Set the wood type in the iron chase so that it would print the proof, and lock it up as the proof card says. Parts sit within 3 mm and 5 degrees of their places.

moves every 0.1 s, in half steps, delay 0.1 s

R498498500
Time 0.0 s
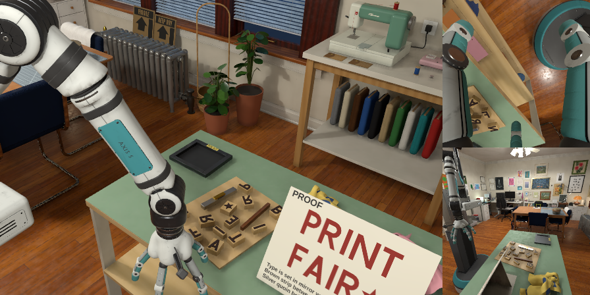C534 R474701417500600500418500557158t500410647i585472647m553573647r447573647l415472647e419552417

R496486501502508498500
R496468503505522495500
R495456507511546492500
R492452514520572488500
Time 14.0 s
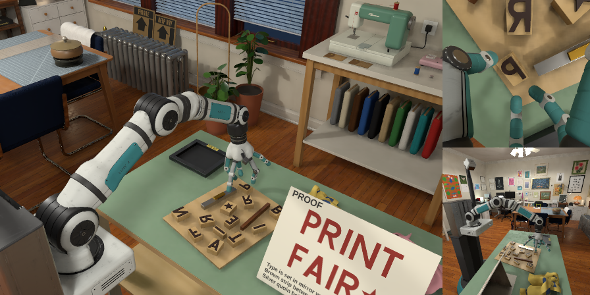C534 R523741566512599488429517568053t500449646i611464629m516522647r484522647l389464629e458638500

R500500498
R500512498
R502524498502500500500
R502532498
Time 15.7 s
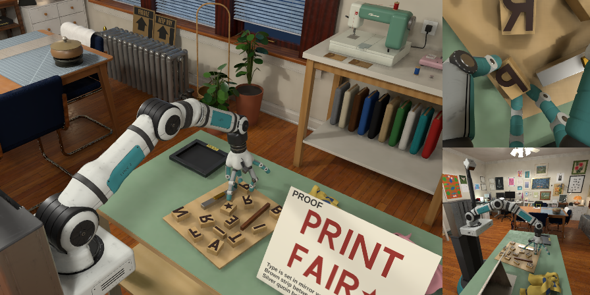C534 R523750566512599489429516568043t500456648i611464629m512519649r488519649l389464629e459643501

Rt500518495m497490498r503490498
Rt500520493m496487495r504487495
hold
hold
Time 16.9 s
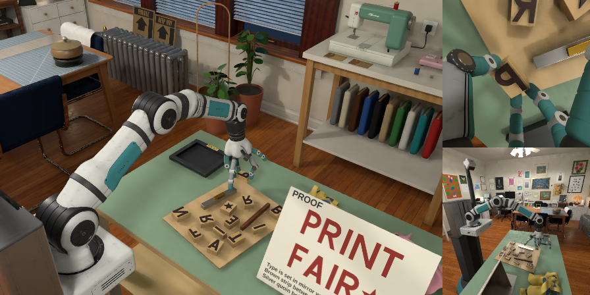C534 R519738572511599492414514549041t500456647i611464629m512517650r488517650l389464629e456638501

R452498584501410508500
R451498586503408506500t500505501
R449502589505406505500t500506501
R451508588505406503500t500509500
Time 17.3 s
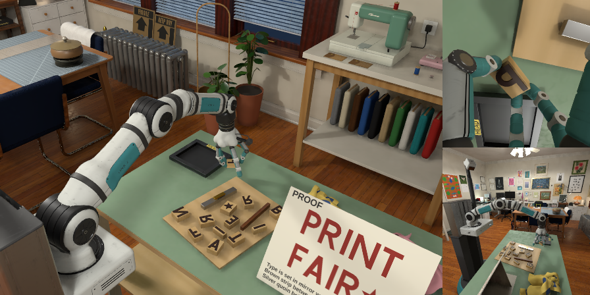C534 R508739592508600500402508483041t500453648i611464629m512515650r488515650l389464629e452647508

R451514586506408499500t500517497
R452520582506412499500t500523494
R464518559506432499500t500526492
R478514535506458499500
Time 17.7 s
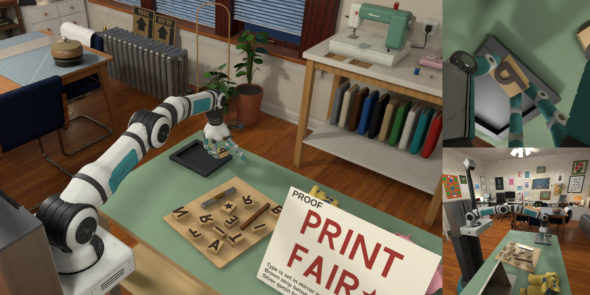C534 R498743609506600508431510428040t500455649i611464629m512516650r488516650l389464629e449662515

R492504514504482499500
R498500502
hold
hold
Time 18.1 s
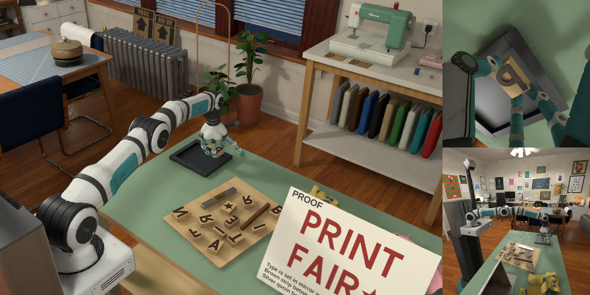C534 R497744612506599510437511423041t500457648i611464629m512518650r488518650l389464629e448665516

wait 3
R501496494
hold
hold
R499498496
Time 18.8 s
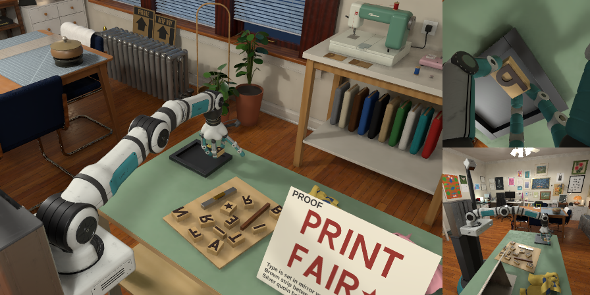C534 R497744612506599510437511423041t500457648i611464629m512518650r488518650l389464629e448664515

hold
R499502496502500498500
R499506494505498493500
R499512492507498493500
R499516494
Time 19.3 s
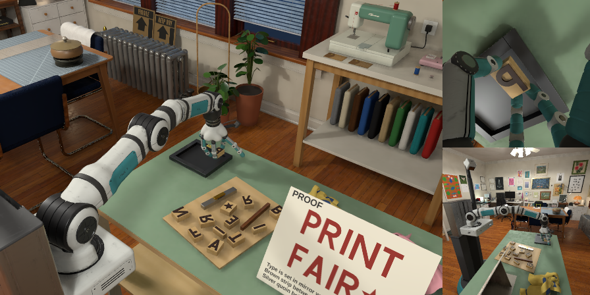C534 R497745611509599512438515423041t500457648i611464629m512518650r488518650l389464629e448658515

R501522496502500498500
R504520499
R506514499
R510508498t500503498
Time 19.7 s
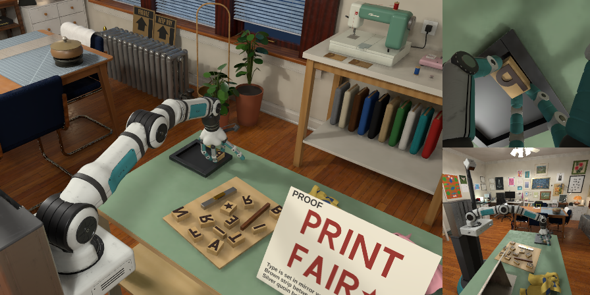C534 R498750611510599513438516423041t500457648i611464629m511518650r488518650l389464629e448660515

R509504496t500505497
Rt500507496
Rt500514494m504491498r503491496
Rt500519493m505493499r503491496
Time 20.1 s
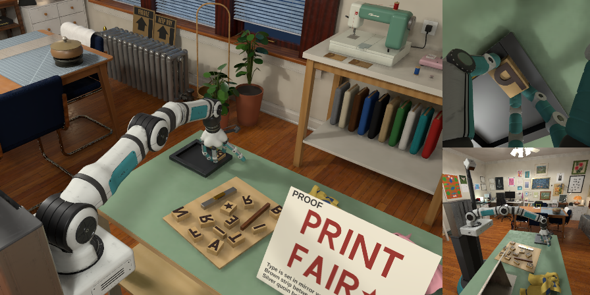C534 R498751611510599513438516423039t500453647i611464629m508515648r488515650l389464629e448662515

Rt500524492
hold
R505500495
R505502493
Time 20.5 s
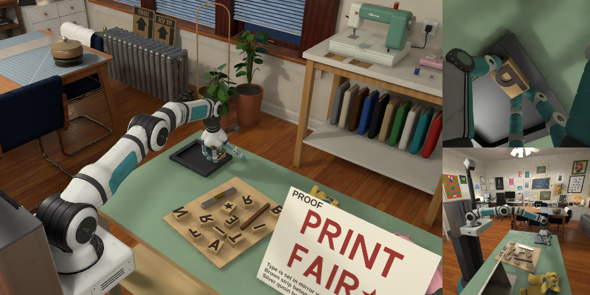C534 R499751612510599513438516423040t500457646i611464629m508517650r488517650l389464629e448662515

R505502493t500504502
R505502493t500506503
Rt500509503
Rt500514500m506492499r503490496
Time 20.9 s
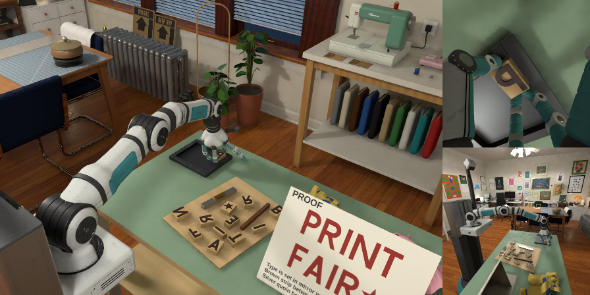C534 R499751611510599513438516423040t500454649i611464629m507516649r487516650l389464629e448662515

Rt500491499m504505500r498504501
Rt500491496r497506501
Rt500493495r496506500
Rt500492497m507505501r497504500
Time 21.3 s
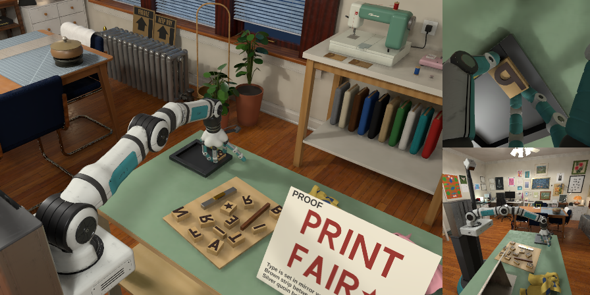C534 R499751611510599513438516423047t500447648i611464629m505517647r486519651l389464629e448662515

Rt500496500m511506503r500499500
Rt500498502m515507505r502497500
Rm517506505
Rm517505505
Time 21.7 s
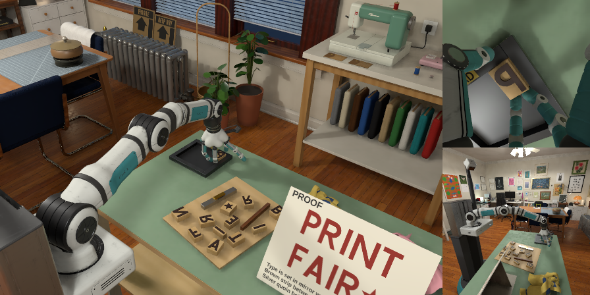C534 R499751612510599513438517423052t500443648i611464629m507518647r485520651l389464629e448662515

Rm517505505r501498500
hold
Rm516506505
Rm516507504r500498499
Rr500497499
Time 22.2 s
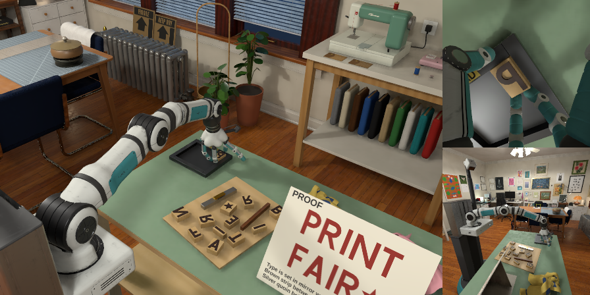C534 R499751612510599513438517423050t500444648i611464629m509518648r486519651l389464629e448662515

R506494491r500496498
R506480491m515507505r500496498
R507464493m514507504
R507450495m513506504
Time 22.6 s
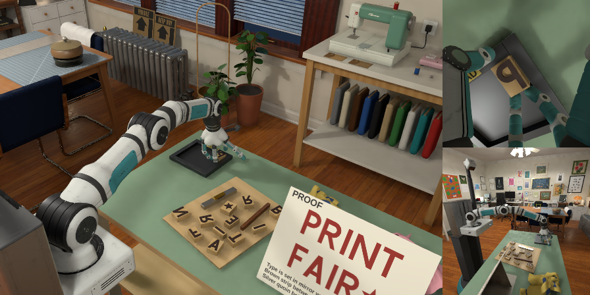C534 R499747611510599513438517423055t500444648i611464629m518522650r486517650l389464629e448660515

R506452491500506502500m501503501r502498499
R509458480499518504500t500501500m492498499r501501501
R514472457499540506500t500503499m493497497r499504500
R526484432498568509500t500504499m497499498r497506500
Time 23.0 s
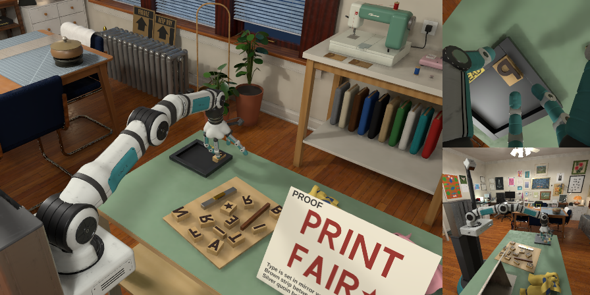C534 R502739607509599511426514434054t500445648i611464629m516523651r487516649l389464629e449652512

R535492414496584509500t500504499m500500498r497506500
R538498410496588509500m500500498r498505499
R538498410495588507500m500499498r499502499
R538498410495588505500r500500498
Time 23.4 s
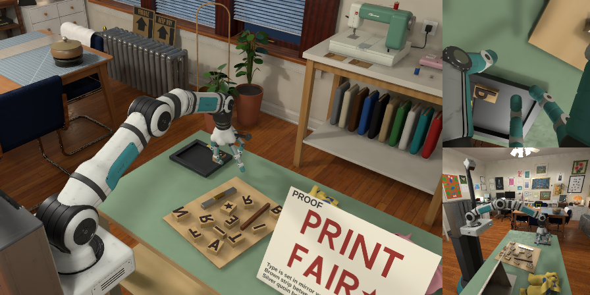C534 R510739588507600503401508493055t500448647i611464629m515522648r484522648l389464629e453642505

R536498410494588501500m500499499
R534498410492590501500
R534498410492590499500
R534500408493588497500
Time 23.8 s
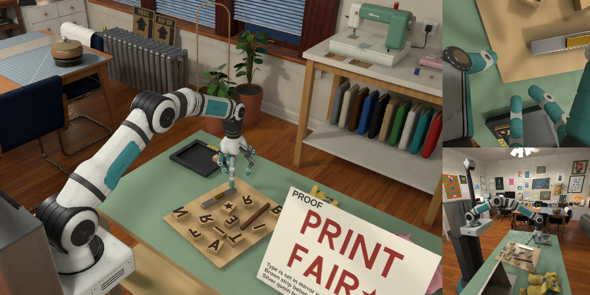C534 R518739569506600494418508557053t500448647i611464629m515521647r484521647l389464629e457635499

R534500410493588495500
R536504410491588494500
R531508425491576494500
R521510447495552495500
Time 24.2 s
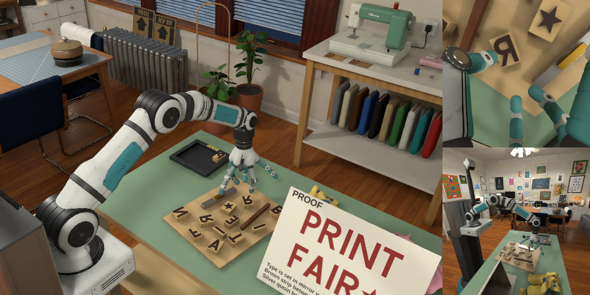C534 R526740550503599485468515594053t500448647i611464629m515521647r484521647l389464629e461632493

R511508470497528496500
hold
hold
hold
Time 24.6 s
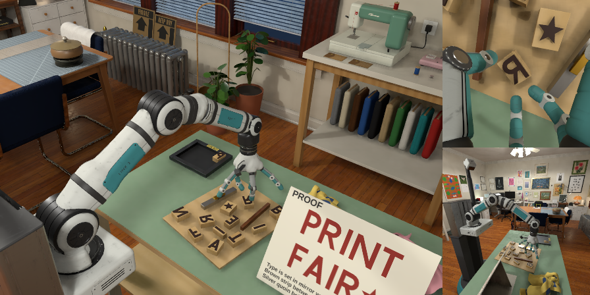C534 R527741547503599484480516597053t500448647i611464629m515521647r484521647l389464629e462632492

hold
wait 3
R496512499500500498500
R494526499
R494534499
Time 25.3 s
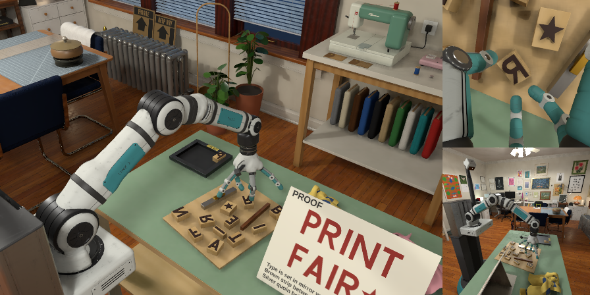C534 R526743547504599484480517597053t500448647i611464629m515521647r484521647l389464629e462633492

R497532496
R497526496
R499518496
R499508496
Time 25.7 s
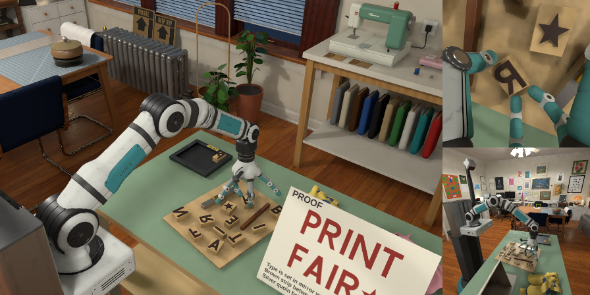C534 R526750547504599483480517597053t500448647i611464629m515521647r484521647l389464629e463636494

hold
R500498498
hold
Rt500511500m496495501r504495501
hold
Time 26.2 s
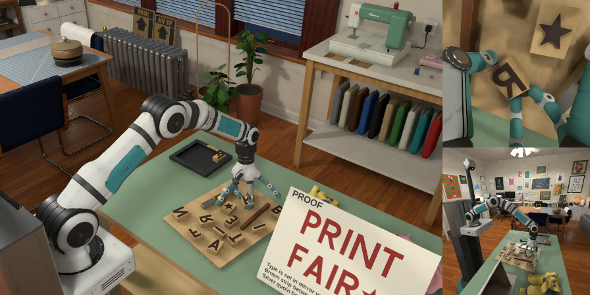C534 R526751547504599484480517597053t500449647i611464629m515521647r484521647l389464629e463636494

Rm496495501
Rt500507499m496493499r505493499
Rt500510498m496491498r505492498
Rt500514496m496491497r505492497
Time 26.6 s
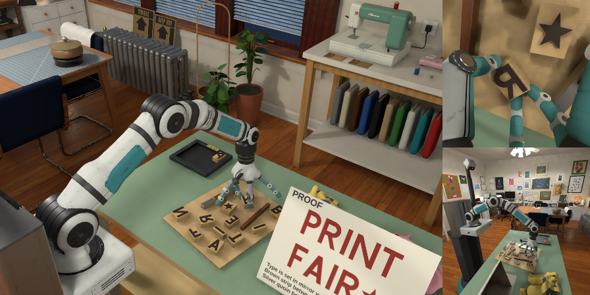C534 R526750547504599484480517597043t500455648i611464629m512518649r488518649l389464629e463636494

Rt500517495r503492497
Rt500520493
Rt500522492m497491497r502492497
hold
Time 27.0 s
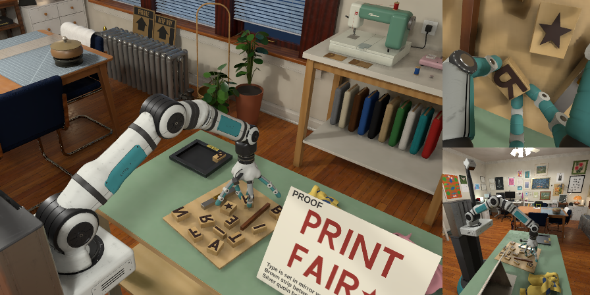C534 R526750547504599484480517597042t500457647i611464629m512519650r488518650l389464629e463636494

hold
hold
R500488498
R500472498
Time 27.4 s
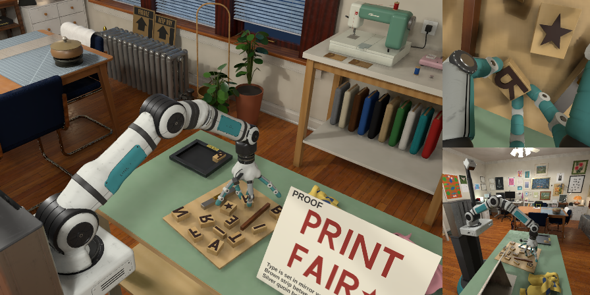C534 R526750546504599484480517597042t500459646i611464629m512520650r488520650l389464629e463635493

R500458498
R496452501500498500500
R492456512500488502500
R485468527503472504500
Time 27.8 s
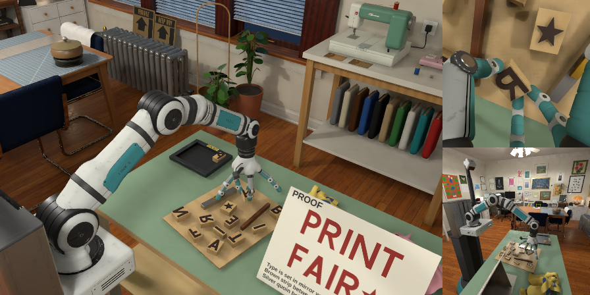C534 R525741547504599484478517596043t500460646i611464629m512521651r488521650l389464629e461631492

R472482558505446505500
R458494583507424507500
R454500592507414507500
R456498592509410504500
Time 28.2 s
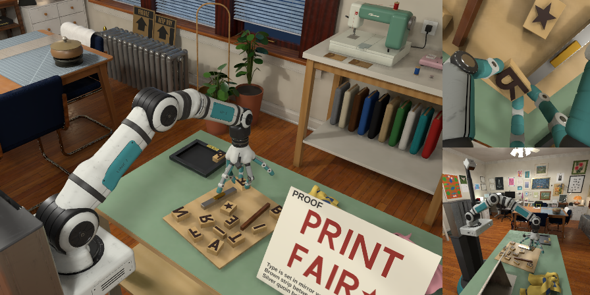C534 R519739561505599490438511577043t500460646i611464629m512521651r488521650l389464629e456633497

R456500593509410502500
R454498594508412501500
R454498592508412499500
R454498592507410495500
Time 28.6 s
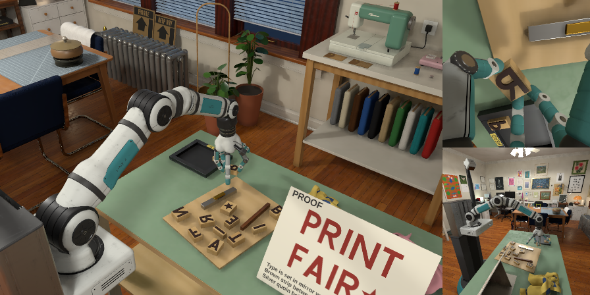C534 R508739583507600499403507521043t500460646i611464629m512521651r488521650l389464629e451639504

R454500590507410493500
R454502590504412491500
R454510592504412489500
R455520590506416489500
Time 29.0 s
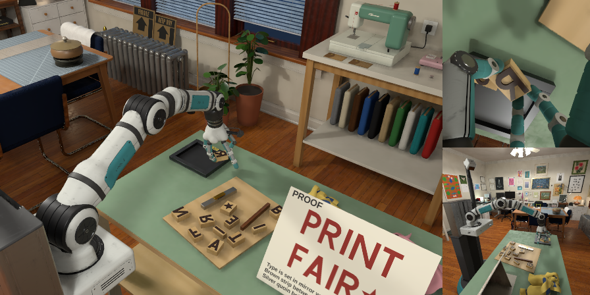C534 R498739603510599508411513456043t500460646i611464629m512521651r488521650l389464629e446649512

R467520565504436491500
R479512539503462493500
R489504516504482497500
hold
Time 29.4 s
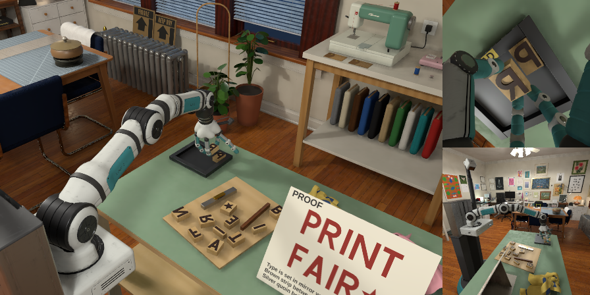C534 R491744617511598515438519424043t500460646i611464629m512521651r488521650l389464629e444658516

hold
hold
hold
R501496496
hold
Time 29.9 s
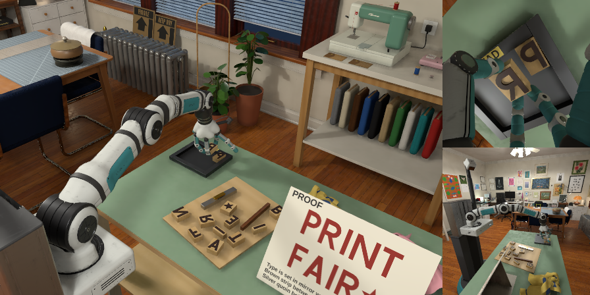C534 R491744617511598516438519424043t500460646i611464629m512521651r488521650l389464629e444657516

R501496496
hold
hold
R500504498498500498500
R500512500493500497500
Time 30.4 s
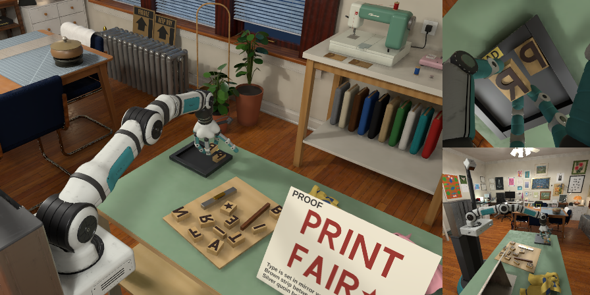C534 R491744617511598516438519424043t500460646i611464629m512521651r488521650l389464629e444658516

R500520498
R499524496
R503520495
R506516497
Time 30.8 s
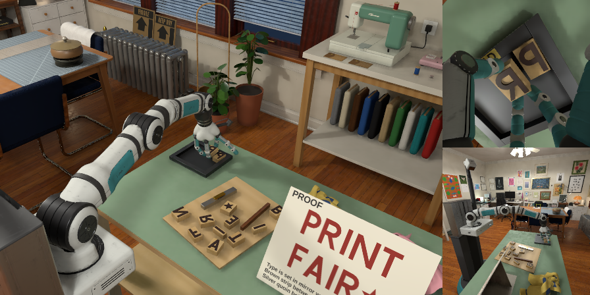C534 R491748617512598513438518423043t500460646i611464629m512521651r488521650l389464629e444664517

R508510499
R509504496
R508500497
hold
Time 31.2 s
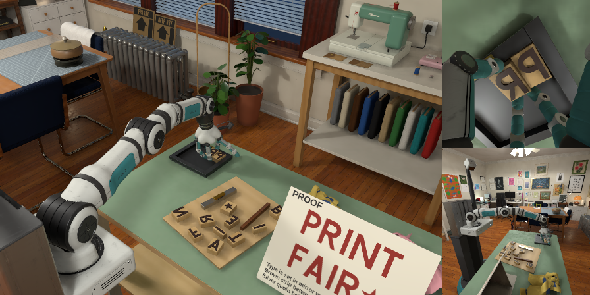C534 R493751617512598513438518423043t500460646i611464629m512521651r488521650l389464629e445668518

R499498496
hold
Rt500489500m507502500r493503500
Rt500483500m510501500r491501500
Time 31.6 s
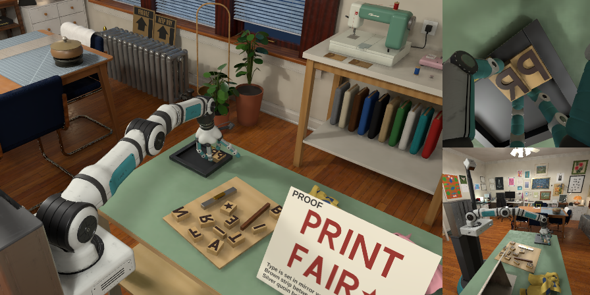C534 R493751617512598513438518423043t500460646i611464629m512521651r488521651l389464629e445668518

Rt500483499m512499499r489500499
Rm511500499r491501499
Rt500501500m505504499r499502499
Rt500506501m499508499r505501498
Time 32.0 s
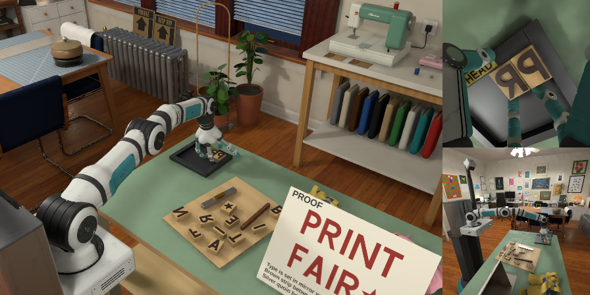C534 R493751617512598513438518423065t500443645i611464629m524522650r477522649l389464629e445668518

Rm493505498r507499497
Rm492498497r505498498
Rm494494498
hold
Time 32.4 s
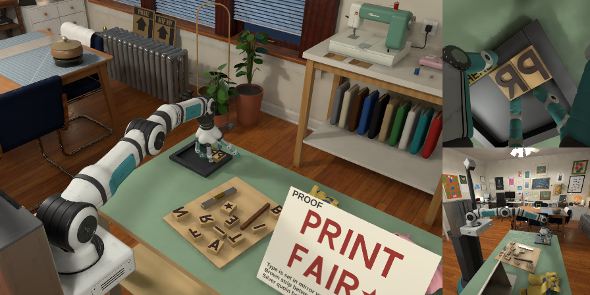C534 R493751617512598513438518423057t500449646i611464629m518526648r483522647l389464629e445668518

Rm498497499r501500500
hold
hold
R499484496
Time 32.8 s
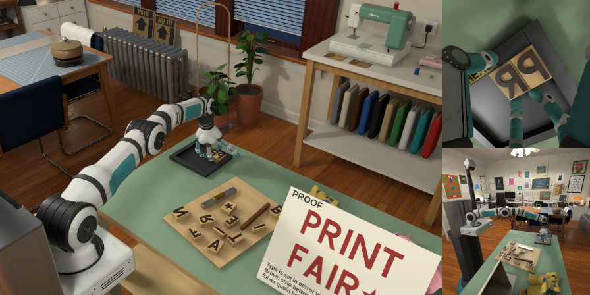C534 R493751617512598513438518423053t500449646i611464629m515522647r484522647l389464629e445668518

R499470496
R499458496
R501454494500502500500
R505456483501514504500t500500501
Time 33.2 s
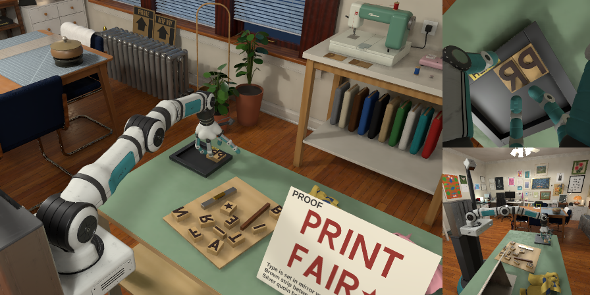C534 R493743617512598513438518424053t500449646i611464629m515522647r484522647l389464629e445663517

R512466465501530508500
R525480434504558511500
R536490408505584515500
R546494394503594518500
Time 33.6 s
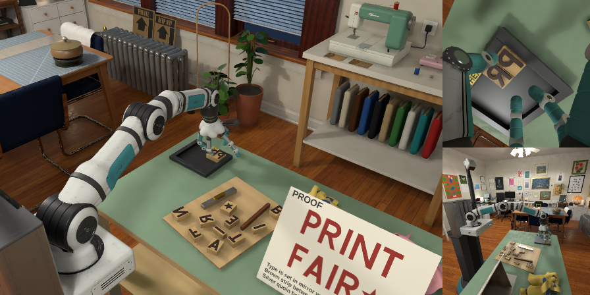C534 R499739604509599511411513456053t500449647i611464629m515522647r484522647l389464629e448646511

R546498396501596516500
R546498398499598516500
R545498400497598515500
R545498400497596515500
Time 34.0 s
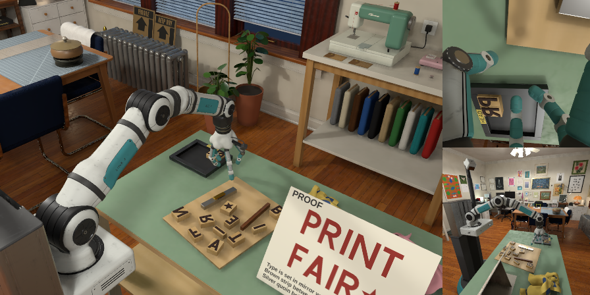C534 R509739582503600507404501528053t500449647i611464629m515522647r484522647l389464629e453635501

R545500400496596513500
R545500402494598511500
R543500405492598512500
R545498402492598510500
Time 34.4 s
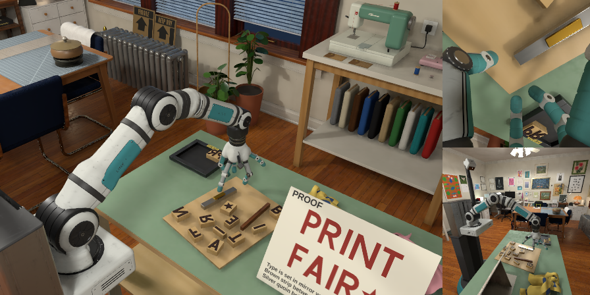C534 R519739561497600503449496586053t500449647i611464629m515522647r484522647l389464629e459630492

R546498398489596508500
R544498394487596508500
R542500395487598506500
R544500396487598505500
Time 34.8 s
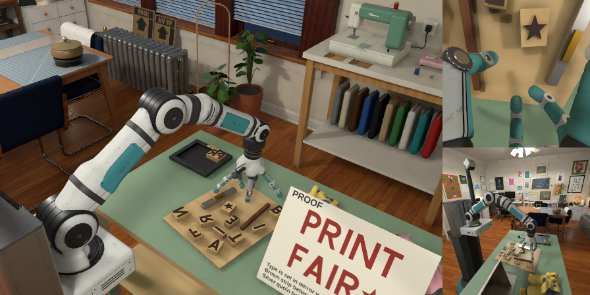C534 R529739539492600498520503598053t500449647i611464629m515522647r484522647l389464629e465627483

R544498398485596505500
R545500400482596503500
R541504405482592503500
R530506429486570501500
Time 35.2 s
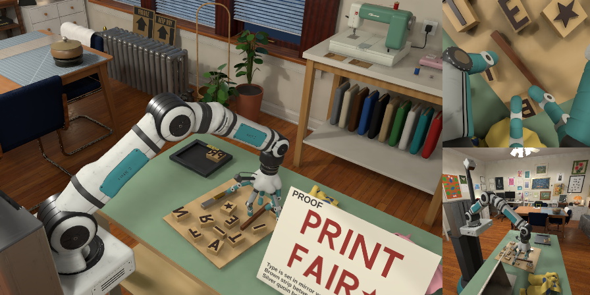C534 R538740517486599494580515559053t500449647i611464629m515522647r484522647l389464629e471627475

R516508456492542499500
R504506479496518501500
R499502492498506500500
R498498500
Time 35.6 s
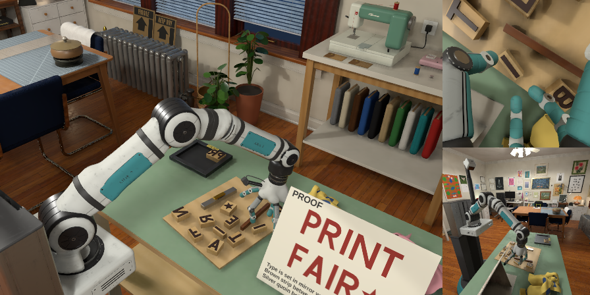C534 R541741511484599493590517541053t500449647i611464629m515522647r484522647l389464629e473628473

hold
hold
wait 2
R496498501
hold
